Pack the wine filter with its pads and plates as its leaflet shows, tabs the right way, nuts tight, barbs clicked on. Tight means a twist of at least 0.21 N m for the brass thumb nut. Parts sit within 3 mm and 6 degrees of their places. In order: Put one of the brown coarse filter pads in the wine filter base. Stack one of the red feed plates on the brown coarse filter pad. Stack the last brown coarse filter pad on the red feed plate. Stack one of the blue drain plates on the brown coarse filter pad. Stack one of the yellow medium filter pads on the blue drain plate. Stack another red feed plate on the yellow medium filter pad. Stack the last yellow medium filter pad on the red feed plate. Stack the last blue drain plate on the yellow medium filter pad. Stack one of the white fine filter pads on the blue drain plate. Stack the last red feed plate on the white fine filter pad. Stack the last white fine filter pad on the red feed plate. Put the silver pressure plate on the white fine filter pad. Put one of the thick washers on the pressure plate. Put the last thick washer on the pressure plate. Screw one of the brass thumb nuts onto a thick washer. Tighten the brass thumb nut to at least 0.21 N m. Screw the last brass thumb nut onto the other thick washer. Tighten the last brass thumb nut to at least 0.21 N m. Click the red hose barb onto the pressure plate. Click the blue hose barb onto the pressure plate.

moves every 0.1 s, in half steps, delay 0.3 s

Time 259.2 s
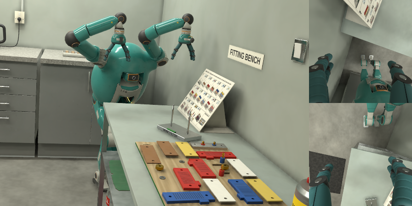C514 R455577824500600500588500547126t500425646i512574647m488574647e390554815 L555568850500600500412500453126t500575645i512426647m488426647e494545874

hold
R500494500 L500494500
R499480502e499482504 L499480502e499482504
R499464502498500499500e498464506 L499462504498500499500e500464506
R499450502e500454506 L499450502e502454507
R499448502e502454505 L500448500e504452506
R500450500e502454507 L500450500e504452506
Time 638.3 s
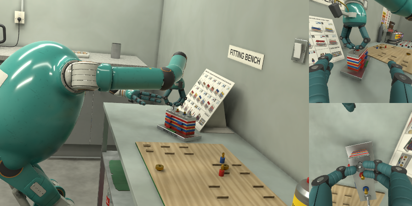C514 R537613712500600500588500547012t500483630i512512631m488513631e518568641 L510612722584509446446500416126t500575645i512426647m488426647e394594784

R500508500
R500510500
R500510500
R500508500
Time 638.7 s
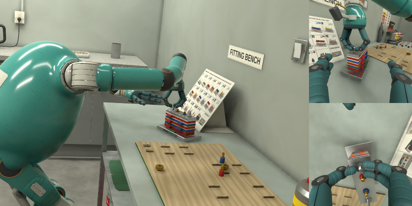C514 R537615712500600500588500547012t500483630i512512631m488513631e518569641 L510612722584509446446500416126t500575645i512426647m488426647e394594784

R500504500
R500502500
R500502500
R500502500
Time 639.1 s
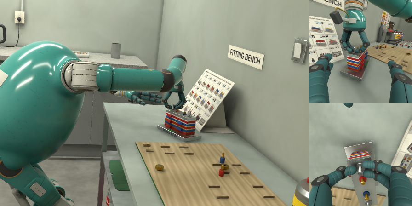C514 R537617712500600500588500547012t500483630i512512631m488513631e518570641 L510612722584509446446500416126t500575645i512426647m488426647e394594784

hold
hold
hold
Rt500501500m500499500
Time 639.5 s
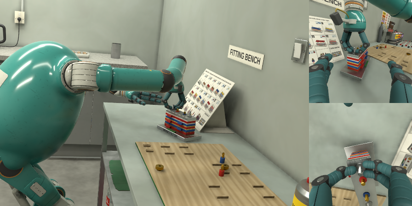C514 R537617712500600500588500547012t500483630i512512631m488513631e518570641 L510612722584509446446500416126t500575645i512426647m488426647e394594784

Rt500501500i500499500m500499500
Rt500498500i500502500m500502500
Rt500497500i500503500m500504500
Rt500495500i500506500m500506500
Rt500494500i500509500m500509500
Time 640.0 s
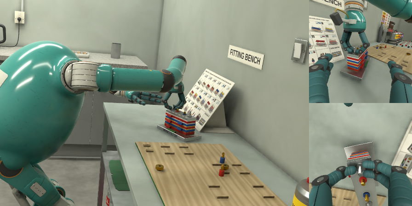C514 R537617712500600500588500547012t500483630i512512631m488513631e518570641 L510612722584509446446500416126t500575645i512426647m488426647e394594784

hold
hold
hold
hold
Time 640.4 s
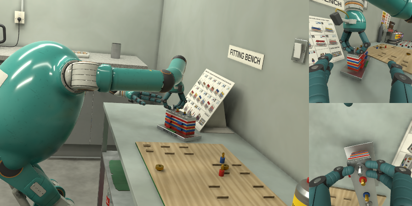C514 R537617712500600500588500547025t500477630i512519631m488520631e518570641 L510612722584509446446500416126t500575645i512426647m488426647e394594784

Rt500501500
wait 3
R500494500
R501484498
R501472498
R501464498e502474501
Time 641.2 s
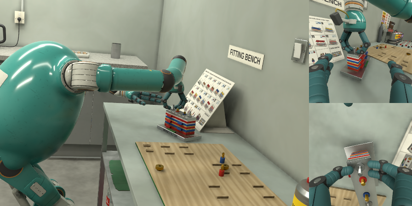C514 R537617712500600500588500547029t500477630i512522631m488523631e518570641 L510612722584509446446500416126t500575645i512426647m488426647e394594784

R501458498
R498460493t500499500
R496470481
R497484469i500501500
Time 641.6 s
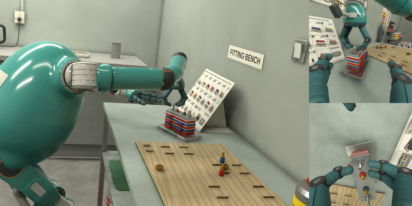C514 R538612712500600500588500547029t500477630i512522631m488523631e518567641 L510612722584509446446500416126t500575645i512426647m488426647e394594784

R495494453
R492498437t500499500e522498431
R491502424
R492502415t500499500i500501500m500501500
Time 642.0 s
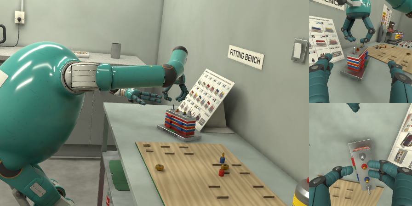C514 R537606708500600500588500547030t500476630i512523631m488523631e519564637 L510612722584509446446500416126t500575645i512426647m488426647e394595784

R489504412
R488508410t500498500i500502500m500502500
R489510408499498502500m500502499e500498406
R490510408t500497499i500503499m500503499
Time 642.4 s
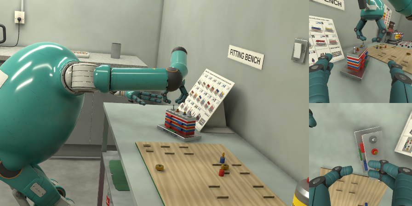C514 R535606692500600500588499547031t500475630i512524631m488523631e524565620 L510612722584509446446500416126t500575645i512426647m488426647e394595784

R490514410499498502500t500496500i500504500m500504500
R486520409499496502500t500497500i500503500m500503500
R485518411t500495500i500505500m500505500
R488520410499496502500t500498500i500503500m500503500
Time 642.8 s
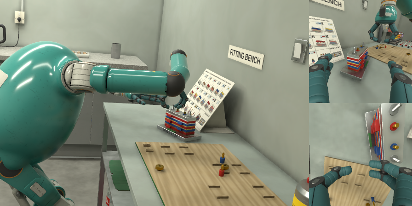C514 R533607673500600501588499548035t500473630i512526631m488525631e524565600 L510612722584509446446500416126t500575645i512426647m488426647e394594784

R487524411499496502500t500495504i500506504m500506504
R489524412500496500500t500498501i500502501m500502501
R488522410500496500500t500495505i500506506m500506506
R489520408499496502500
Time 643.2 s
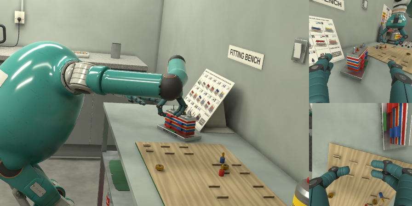C514 R530612653500600500587500550045t500468629i512530631m488530631e519564580 L510612722584509446446500416126t500575645i512426647m488426647e394594784

R490520408499496502500t500493509i500507508m500507508
R490522410500496500500t500498504i500502503m500502503
R488522410500494500500t500493509i500504508m500505508
R488518410t500498502i500501502m500501502
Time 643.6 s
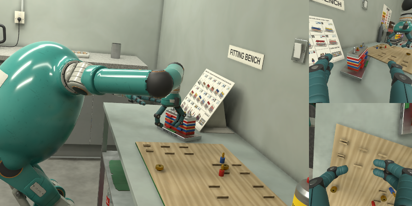C514 R528616633500600501585500552056t500463634i512537637m488537637e509557561 L510612722584509446446500416126t500575645i512426647m488426647e394594784

R487516411500496500500t500494504i500506505m500506505e427442467
R486516413500496500500t500500501i500502502m500501502
R486518413500496500500t500493502i500507502m500507502
R488520416497496501500t500493501i500506501m500506501
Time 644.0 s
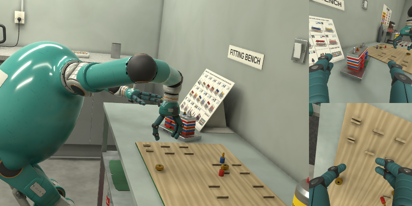C514 R525621614500600501583500555068t500457643i512542644m488542644e493543549 L510612722584509446446500416126t500575645i512426647m488426647e394594784

R489518423t500493501i500506501m500507501
R493516431500498500500t500497500i500502500m500503500
R496512445500496500500t500497500i500503500m500503500
R496510460t500497500i500503500m500503500
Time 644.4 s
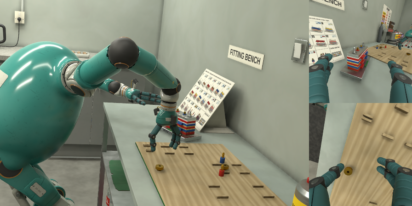C514 R522625595500600500581500558080t500451645i512548646m488548646e479533545 L510612722584509446446500416126t500575645i512426647m488426647e394594784

R496508473i500503500
R496504481
R497500490
hold
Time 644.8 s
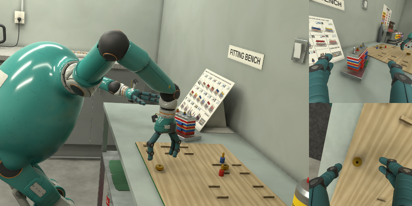C514 R521628583499600500580500560089t500446646i512552647m488553647e472529544 L510612722584509446446500416126t500575645i512426647m488426647e394594784

hold
hold
Rt500499500i500502500m500501500
Rt500494501i500506501m500506501
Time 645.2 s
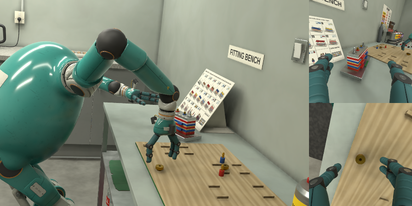C514 R520628580499600500580501560091t500445646i512554647m488554647e471528544 L510612722584509446446500416126t500575645i512426647m488426647e394595784

Rt500488501i500513501m500512501
Rt500484500i500516500m500515500
Rt500486499m500512499
Ri500507499m500508499
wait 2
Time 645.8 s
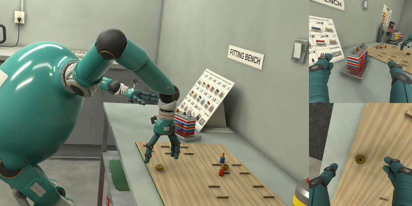C514 R520628580499600500580501560116t500433647i512567648m488566648e471528544 L510612722584509446446500416126t500575645i512426647m488426647e394595784

hold
R500502500t500505500i500495500m500495500
R500504500501500498500
R500504500t500512500i500488500m500489500
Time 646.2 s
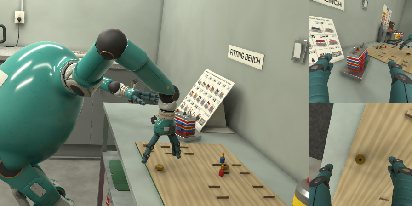C514 R520628580499600500580501560126t500425645i512574646m488574647e471528544 L510612722584509446446500416126t500575645i512426647m488426647e394595784

R498506499t500511500i500489500m500489500
R497508501t500509500i500489500m500489500
R499508502t500506500i500489500m500490500
R499508502t500505500i500489500m500489500
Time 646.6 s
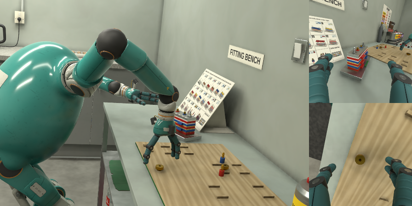C514 R520629580500600500580500560113t500434646i512564647m488565647e471528544 L510612722584509446446500416126t500575645i512426647m488426647e394595784

R499510502t500506500i500489500m500489500
R499510502t500507500i500489500m500489500
R498510499t500508500i500489500m500489500
R498512499t500508500i500488500m500489500
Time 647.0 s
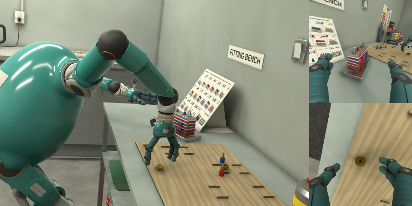C514 R520631581500600500580500560090t500443646i512550647m488551647e472528544 L510612722584509446446500416126t500575645i512426647m488426647e394595784

R498512499t500509500i500488500m500488500
R500512500t500509500i500495500m500495500
R500510500t500509500i500496500m500494500
R500510500t500511500
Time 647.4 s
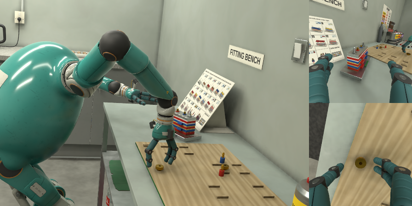C514 R520633581500600500580500560068t500452646i512537647m488538647e473529544 L510612722584509446446500416126t500575645i512426647m488426647e394595784

R501510498t500501499i500497499m500497499
R503510499t500504499i500494499m500494499
R502510501i500499500m500499500
R500506500t500506500i500498500m500498500
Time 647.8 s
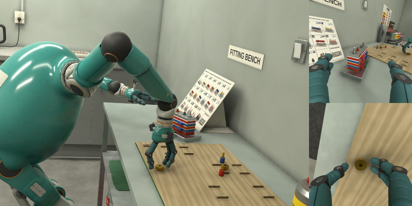C514 R520636581500600500580500560050t500464646i512532647m488531647e474530544 L510612722584509446446500416126t500575645i512426647m488426647e394595784

Rt500503500i500502500m500502500
hold
hold
hold
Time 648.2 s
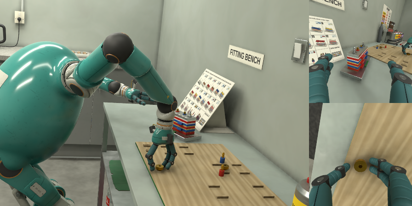C514 R520637581500600500580500560044t500468645i512529646m488529647e476531544 L510612722584509446446500416126t500575645i512426647m488426647e394595784

Rt500502500i500498500m500498500
Rt500505500i500496500m500495500
Ri500495500
Rt500505500i500496500m500495500
Rt500505500i500496500m500495500
Rt500505500i500496500m500495500
Rt500505500i500496500m500495500
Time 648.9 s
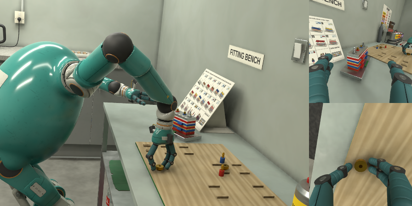C514 R520637581500600500580500560036t500472645i512526646m488526646e476531544 L510612722584509446446500416126t500575645i512426647m488426647e394595784

Rt500505500i500496500m500495500
Rt500505500i500496500m500495500
Rt500499500i500496500m500500501
Rt500502499i500499500m500499499
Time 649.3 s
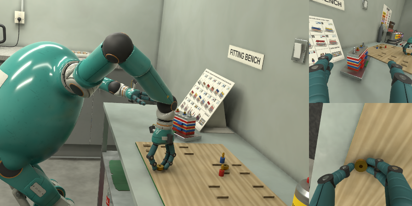C514 R520637581500600500580500560026t500478645i512522646m488520646e476531544 L510612722584509446446500416126t500575645i512426647m488426647e394595784

Rt500506498i500497499m500496498
Rt500510497i500495499m500493498
Rt500508498i500496499m500495499
Rm500494499
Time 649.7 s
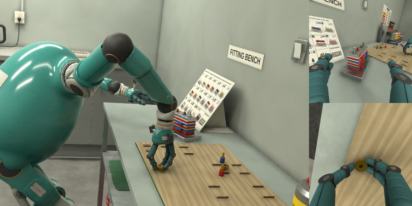C514 R520637581500600500580500560024t500479646i512520647m488519647e475530544 L510612722584509446446500416126t500575645i512426647m488426647e394595784

Ri500495498m500494498
hold
hold
hold
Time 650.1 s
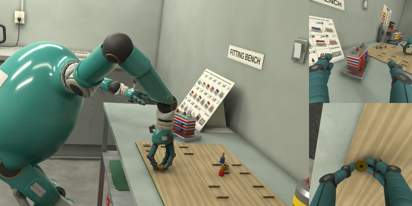C514 R520637581500600500580500560022t500480645i512520647m488519647e475530544 L510612722584509446446500416126t500575645i512426647m488426647e394595784

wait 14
R500494500
R500488500
R499480502
R499472502
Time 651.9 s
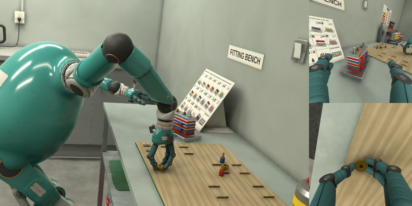C514 R520637581500600500580500560022t500480646i512520646m488518646e476531544 L510612722584509446446500416126t500575645i512426647m488426647e394595784

R500468506500498500500
R500468511500496500500
R502470522500484500500
R504472534500472500500t500508497m500494498
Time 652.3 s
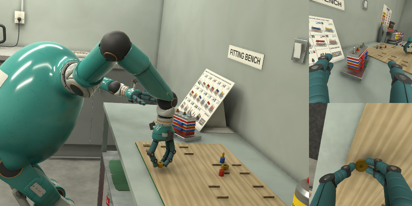C514 R520633581500600500580500560022t500480646i512520646m488518647e473529544 L510612722584509446446500416126t500575645i512426647m488426647e394595784

R506476545500466500500t500509497i500494498m500493498
R507480550500464500500t500510496
R508480552500462500500
R508480550500462500500
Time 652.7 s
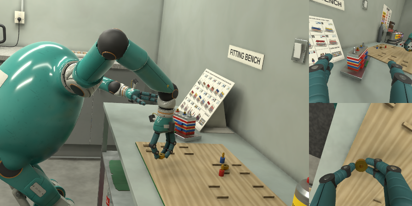C514 R520627585500600500573500569022t500480645i512520646m488518647e472528544 L510612722584509446446500416126t500575645i512426647m488426647e394595784

R508480550500462500500t500509497i500493498m500492497
R510480551500462500500
R510480553500462500500
R508480552500464500500
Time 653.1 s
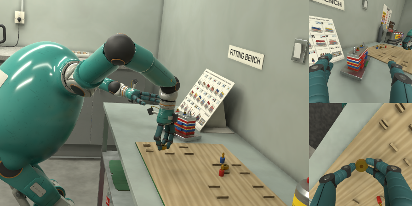C514 R522622596500600500551500586021t500481645i512520646m488519647e478532544 L510612722584509446446500416126t500575645i512426647m488426647e394595784

R507480550500464500500
R505480549500462500500
R504480551500462500500
R506480552500464500500
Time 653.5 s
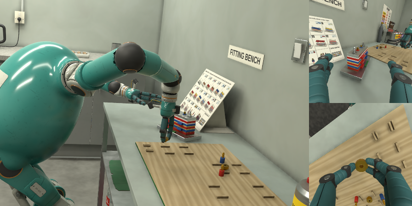C514 R524618608500600500525500597021t500481645i512520646m488518646e486538546 L510612722584509446446500416126t500575645i512426647m488426647e394595784

R508480552500464500500
R508480552500462500500
R509480555500462500500e548532538
R508482552500462500500
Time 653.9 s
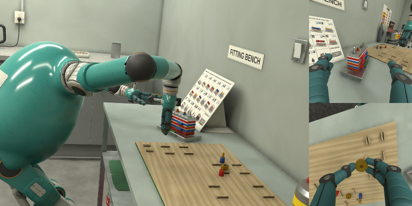C514 R525613619500600500497500600021t500481645i512520646m488518646e495545550 L510612722584509446446500416126t500575645i512426647m488426647e394595784

R508482552500462500500
R508482552500462500500
R508482552500464500500
R506484552500464500500
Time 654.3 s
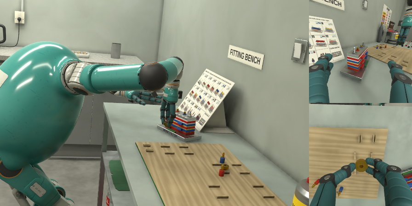C514 R526609630500600500469500595021t500481645i512520646m488518646e506552558 L510612722584509446446500416126t500575645i512426647m488426647e394594784

R507484550500462500500
R507484550500462500500
R508484550500462500500
R508484552500464500500
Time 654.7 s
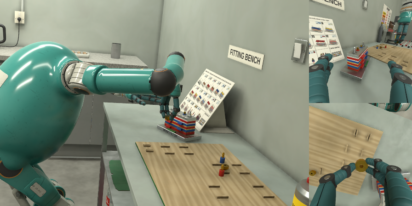C514 R528605641500600500444500583021t500481645i512520646m488518646e514558569 L510612722584509446446500416126t500575645i512426647m488426647e394594784

R508484552501464498500
R505486553501462498500e518500554
R504488551500462500500e513484550
R506488552500462500500
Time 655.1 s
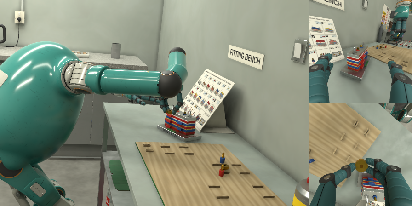C514 R530602652499600500423500564021t500481645i512520646m488518646e520561580 L510612722584509446446500416126t500575645i512426647m488426647e394594784

R506488552501462498500e508486550
R504494551500464500500e505478547
R506492552502464501500
R506496552500462500500
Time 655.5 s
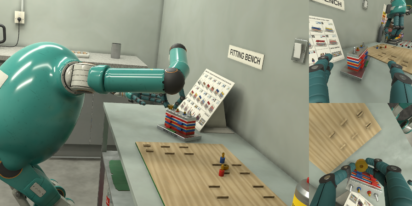C514 R531599664500600500408500540021t500481645i512520646m488518646e523560592 L510612722584509446446500416126t500575645i512426647m488426647e394595784

R505492553501462498500
R505492553501462498500
R505492553500464500500e498482551
R508494552500464500500
